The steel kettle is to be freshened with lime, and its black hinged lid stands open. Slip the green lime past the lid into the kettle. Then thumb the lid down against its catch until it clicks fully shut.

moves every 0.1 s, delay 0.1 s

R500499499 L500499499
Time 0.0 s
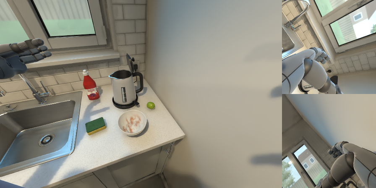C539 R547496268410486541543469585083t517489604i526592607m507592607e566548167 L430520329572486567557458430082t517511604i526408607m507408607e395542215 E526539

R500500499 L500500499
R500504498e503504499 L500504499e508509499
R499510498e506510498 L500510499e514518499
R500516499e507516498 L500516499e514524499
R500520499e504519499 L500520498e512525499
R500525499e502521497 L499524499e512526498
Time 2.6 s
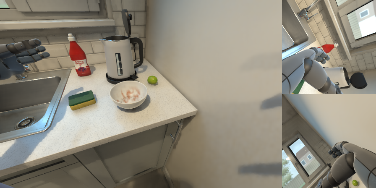C539 R546494266410486541543469585083t517489604i526592607m507592607e573544164 L429519328572486568557458430082t517511604i526408607m507408607e414547213 E526539

L499499499
hold
hold
hold
E500492
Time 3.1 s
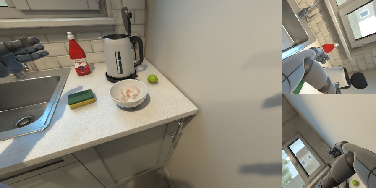C539 R546494266410486541543469585083t517489604i526592607m507592607e573544164 L429519328572486568557458430082t517511604i526408607m507408607e415547213 E526539

E500470
E500444
E500429
E500436
hold
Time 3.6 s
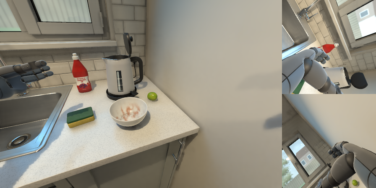C525 R546500265410486541543469585083t517489604i526592607m507592607e573549162 L429525326573486567557458430082t517511604i526408607m507408607e415552212 E526524

hold
hold
hold
hold
hold
hold
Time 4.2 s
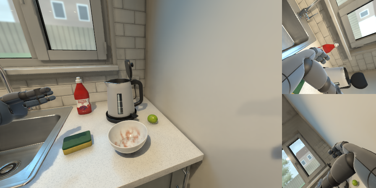C521 R546501264410486541543469585083t517489604i526592607m507592607e573551162 L429526326573486567557458430082t517511604i526408607m507408607e415554212 E526520

L507500501500502503500e493499503
L515501504500504506500e485499507
L524503508500507510500e479499515
L532505511499509513500e476498523
L536505513499509515500e479498529
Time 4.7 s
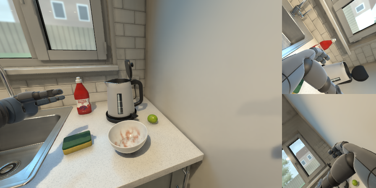C521 R546501264410486541543469585083t517489604i526592607m507592607e573551162 L442529330581499559555467424082t517511604i526408607m507408607e407553218 E526520

L537505513499510516500e490501533
L538505513499510516500e503504534
L537504513499510516500e506504535
L538504513499510516500e505502537
L537505513499510515500
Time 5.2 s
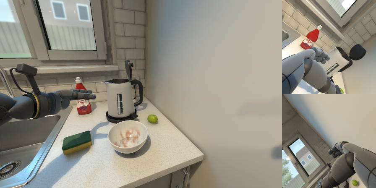C521 R546501264410486541543469585083t517489604i526592607m507592607e573551162 L460532336587522545549480415082t517511604i526408607m507408607e407554236 E526520

L537505514499510515500
L537506515499510516500
L536507516499510516500
L534509516499510515500
L532511517499510515500
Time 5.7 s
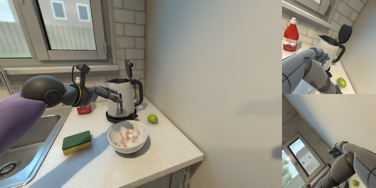C521 R546501264410486541543469585083t517489604i526592607m507592607e573551161 L481537344583548528536491407082t517511604i526408607m507408607e412552257 E526520

L532512519499510515500
L530514521499510516500
L528518523499510516500
L526521525499510515500
L523523526499510514500
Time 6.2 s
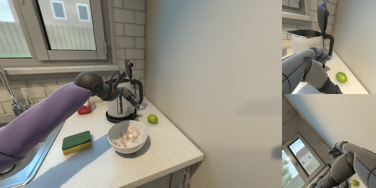C521 R546501264410486541543469585083t517489604i526592607m507592607e572551161 L498549357568572511518499402082t517511604i526408607m507408607e422544275 E526520

L518524525499508513500
L513523523500507511500
L508518518500505508500
L503512512500503505500
L501505505
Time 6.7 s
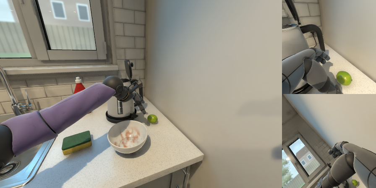C521 R546501264410486541543469585083t517489604i526592607m507592607e572551161 L504559367556583505508500400082t517511604i526408607m507408607e430537285 E526520

L500501500500500501500
hold
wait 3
L499498499
L499497498
hold
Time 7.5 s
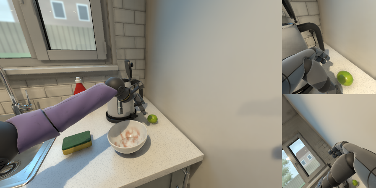C521 R546501264410486541543469585083t517489604i526592607m507592607e572551161 L504559367556583505508500400082t517511604i526408607m507408607e431537285 E526520

hold
hold
L504506501t500496501i500505500m500505500
L510514502
L517521503i500505500m500505500
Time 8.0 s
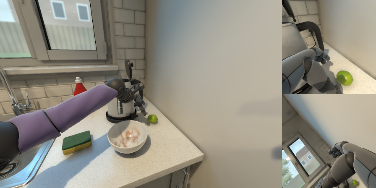C521 R546501264410486541543469585083t517489604i526592607m507592607e573551161 L506562368556583504508500400080t517508605i526412607m507412607e433537285 E526520

L519526504t500493501i500505500m500505500
L520527503i500505500m500505500
L518524502t500495500i500505500m500505500
L513518501t500496500i500505500m500505500
L508512500t500497500i500505500m500505500
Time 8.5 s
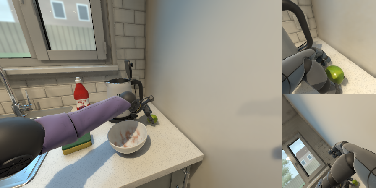C521 R546501264410486541543469585083t517489604i526592607m507592607e572551161 L516576370556583504508500400064t517500606i526420607m507420607e444535286 E526520

L504505500t500496500i500505500m500505500
Lt500496500i500505500m500505500
L499498499500500500500i500505500m500505500
Lt500496500i500505500m500505500
Lt500496500i500505500m500505500
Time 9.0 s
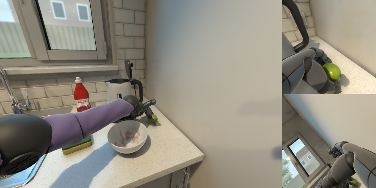C521 R546501264410486541543469585083t517489604i526592607m507592607e572551161 L517577370556583504508500400053t517495606i526426607m507426607e446534286 E526520

Li500505500m500505500
Lt500496500i500505500m500502500
Lt500501500i500505500m500499500
Li500505500
hold
Li500505500
Li500505500
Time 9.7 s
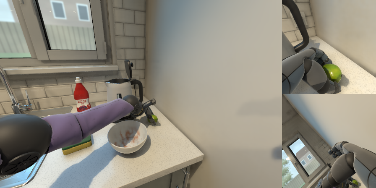C521 R546501264410486541543469585083t517489604i526592607m507592607e572551161 L517577370556583504508500400049t517495606i526430607m507430607e446534286 E526520

hold
Li500505500
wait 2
Li500501500m500501500
Lt500492500i500506499m500503499
Lt500484499i500511498m500506499
Lt501480498i500514497m500507499
Lt500481498m500507499
Lt500480497i500515496m500509498
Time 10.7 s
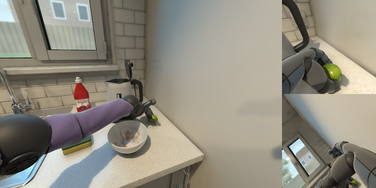C521 R546501264410486541543469585083t517489604i526592607m507592607e572551161 L517578370556583504508500400043t518492606i526433607m507433607e446534286 E526520

L499497499
L497489498500500501500
L493478498500500502500t498481498e488499504
L488464498500501503500
L483455497499501505500
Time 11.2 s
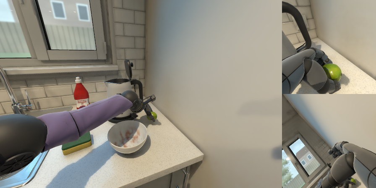C521 R546501264410486541543469585083t517489604i526592607m507592607e572551161 L513567369553585504507500400042t518492606i526434606m507434606e441534287 E526520

L480450494499501506500
L478449492500501507500
L476450489500501508500
L475452488499502509500
L473453486499502510500
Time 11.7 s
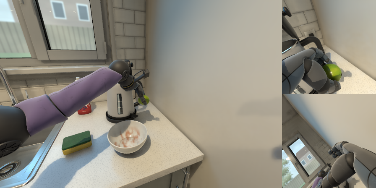C521 R546501264410486541543469585083t517489604i526592607m507592607e572551161 L502544365541591503505501400042t518492606i526434606m507434606e431531291 E526520

L472454485499502510500
L472455485499501510500
L471455487499501511500e486478515
L470459494499502511500
L470465503499502511500
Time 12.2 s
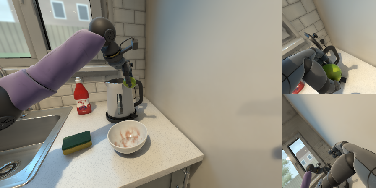C521 R546501264410486541543469585083t517489604i526592607m507592607e572551161 L484520359521598502502501400042t518492606i526434606m507434606e423521298 E526520

L472476517499501510500t497481497i500513497m500507499
L475487529499501509500
L478497536499501508500
L482503538499501507500
L485505537500501506500
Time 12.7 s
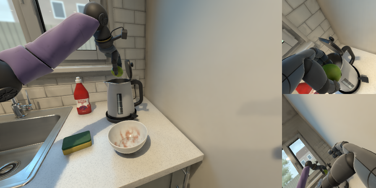C521 R546501264410486541543469585083t517489604i526592607m507592607e573551161 L472517377505600499500499400042t517492606i526433606m507433606e423509304 E526520

L487505533501501505500
L490504525501500504500
L493502517
L497500508501500501500
hold
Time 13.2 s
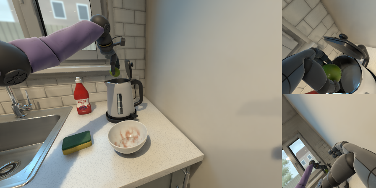C521 R546501264410486541543469585083t517489604i526592607m507592607e572551161 L469519388500600500500500400042t517492606i526433606m507433606e427503306 E526520

hold
hold
L503507501
L507515503
L510521502
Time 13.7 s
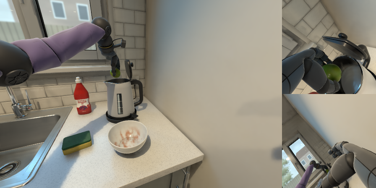C521 R546501264410486541543469585083t517489604i526592607m507592607e573551161 L471524389500600500500500400042t517492606i526433606m507433606e429504306 E526520

L509523501
L507523499
L504521497
L501519497
L500519497
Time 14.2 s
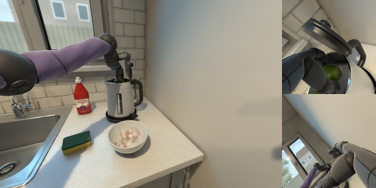C521 R546501264410486541543469585083t517489604i526592607m507592607e572551161 L473536389500600500500500400042t517492606i526433606m507433606e431509304 E526520

L499519498
L499519498
L499518499
L500518499
L500517498
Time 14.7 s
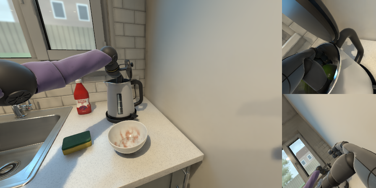C521 R546501264410486541543469585083t517489604i526592607m507592607e572551161 L473546389500600500500500400042t517492606i526433606m507433606e431513302 E526520

L500513498
L499507498
hold
hold
hold
L500498499500500501500t498486499i500510498m500506499
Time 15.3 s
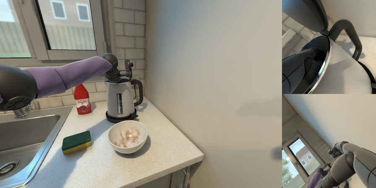C521 R546501264410486541543469585083t517489604i526592607m507592607e572551161 L473550388500600500500500400042t517492606i526433606m507433606e431515302 E526520

Lt499495500i500503500m500502500
L500499498500500500500t500501500i500499500m500499500
Lt500503500i500497500m500497500
L499498499t500504500i500495500m500495500
Lt500506500i500492500m500491500
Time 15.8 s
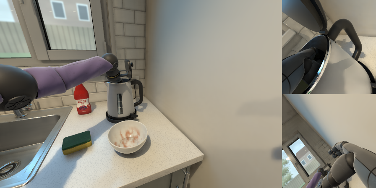C521 R546501264410486541543469585083t517489604i526592607m507592607e572551161 L473550388500600500500500400050t517495606i526430607m507430607e431515302 E526520

Lt500503500
Lt499500500m500496500
hold
Lt500498500
hold
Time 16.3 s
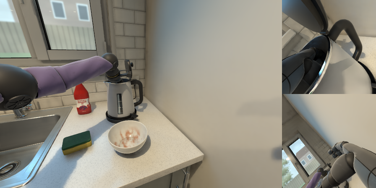C521 R546501264410486541543469585083t517489604i526592607m507592607e572551161 L473550388500600500500500400058t517497606i526424607m507424607e431515302 E526520

Lt500499500
hold
hold
hold
hold
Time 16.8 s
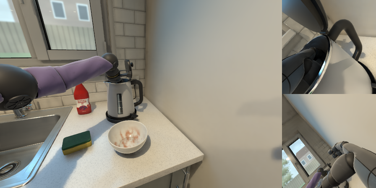C521 R546501264410486541543469585083t517489604i526592607m507592607e572551161 L473550388500600500500500400057t517497606i526424607m507424607e431515302 E526520

hold
hold
hold
hold
hold
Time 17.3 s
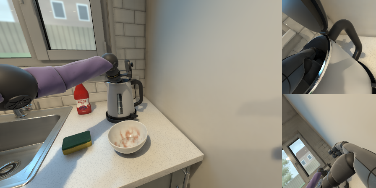C521 R546501264410486541543469585083t517489604i526592607m507592607e572551161 L473550388500600500500500400057t517497606i526424607m507424607e431515302 E526520

hold
hold
L500491498t500494500i500506500m500506500
L500484498t500498500i500501500m500501500
L500480499t500492500i500505499m500503499
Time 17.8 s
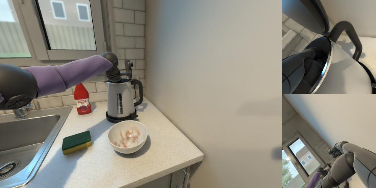C521 R546501264410486541543469585083t517489604i526592607m507592607e572551161 L473547388500600500500500400051t517494606i526427607m507427607e431514302 E526520

L500479499t500496500i500505500m500505500
L500476498t500496500i500505500m500505500
L500474497t500496500i500505500m500505500e498489505
L497470499i500504500m500504500
L493464501t500496500
